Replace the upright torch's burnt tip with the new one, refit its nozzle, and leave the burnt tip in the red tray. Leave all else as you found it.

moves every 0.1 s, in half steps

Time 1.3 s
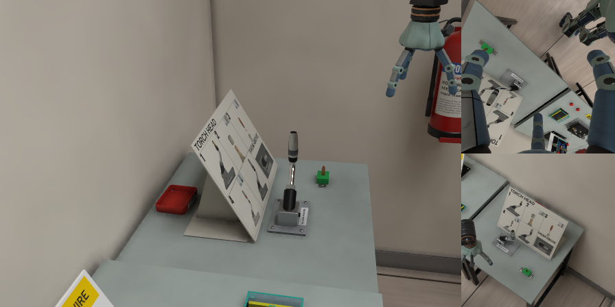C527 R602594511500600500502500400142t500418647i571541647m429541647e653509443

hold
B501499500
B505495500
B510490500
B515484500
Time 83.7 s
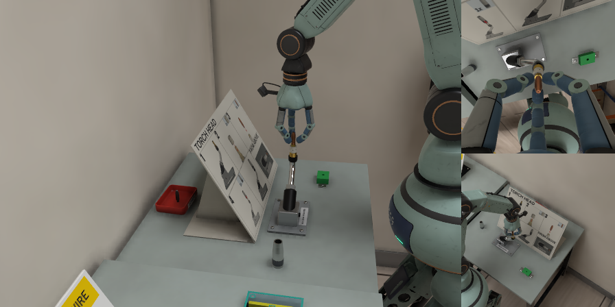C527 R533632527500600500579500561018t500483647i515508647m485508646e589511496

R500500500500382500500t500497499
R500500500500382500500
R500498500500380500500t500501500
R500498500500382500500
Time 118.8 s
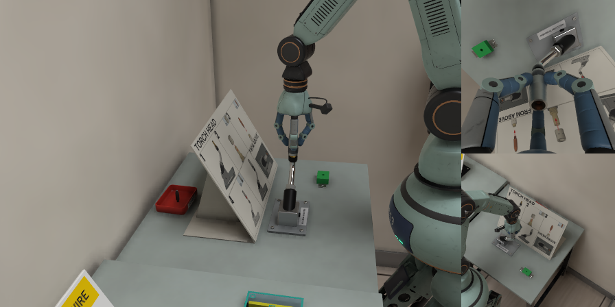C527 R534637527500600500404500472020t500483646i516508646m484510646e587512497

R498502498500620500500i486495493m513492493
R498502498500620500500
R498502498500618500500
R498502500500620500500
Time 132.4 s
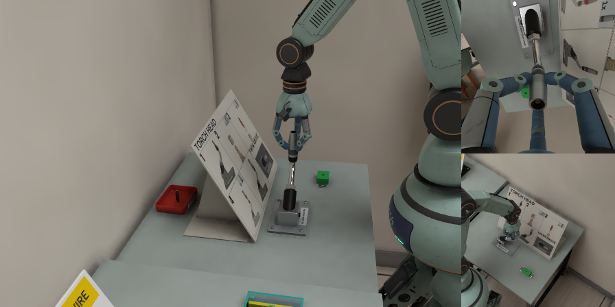C527 R533638527500600500449500586020t500482646i515509646m485509646e586512498

R500500500500620500500
R500500500500618500500
R500498500500618500500
R500498500500620500500
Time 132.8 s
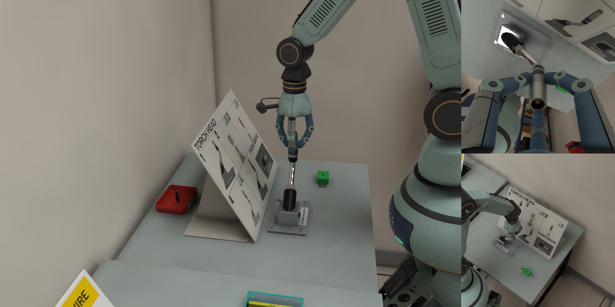C527 R533638527500600500535500594020t500482646i516509646m485509647e586512498

R500498500502620500500
R500498500502618500500
R500498500500620500500
R500498500500620500500
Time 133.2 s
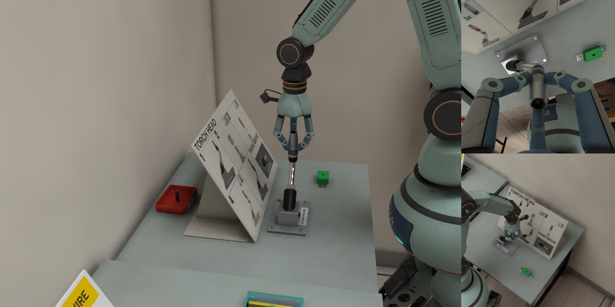C527 R533638527500600500595500530020t500482646i516509646m485509647e586512497

R500498500500618500500
R500498500500608500500t500509496i490493495m511492494
R500498500500562500500t500503498i497498498m504497498
R498498500500506500500t500499500i501501500m499501500
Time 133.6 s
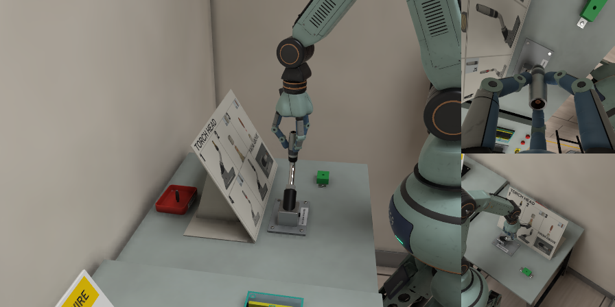C527 R533638527500600500596500471022t500481646i516509646m484509647e586512498

R500498500500452500500t500497500i503502500m497502500
R500500500500412500500t500496500i503502500m496502500
R500500500500394500500t500496500
R500500500500392500500
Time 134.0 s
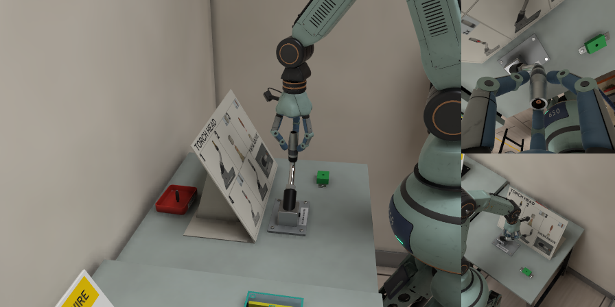C527 R533638527500600500594500535030t500477647i519512646m480511647e586512498

R502500500500392500500i501500500
R502502498500392500500i501500500
R500502498500390500500
R500500500500392500500
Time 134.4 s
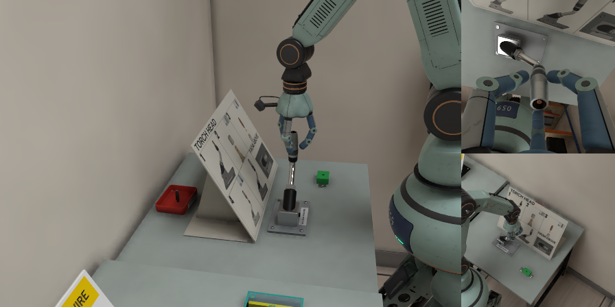C527 R534638526500600500538500592031t500476647i520512646m480511647e586512497

R500500502500392500500
R500500500500392500500
R500500500500392500500
R500500500500390500500
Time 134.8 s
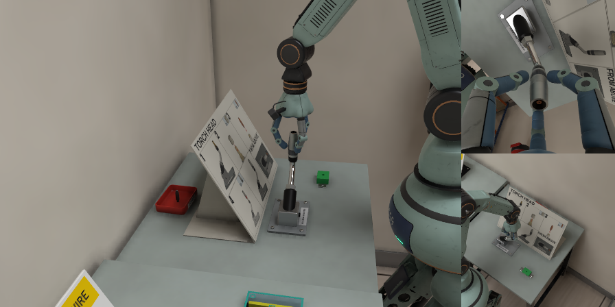C527 R534638527500600500459500591031t500476647i520512647m480511647e586512497

R500498500500390500500
R498498500500392500500
R498500502500392500500
R500500502500400498500
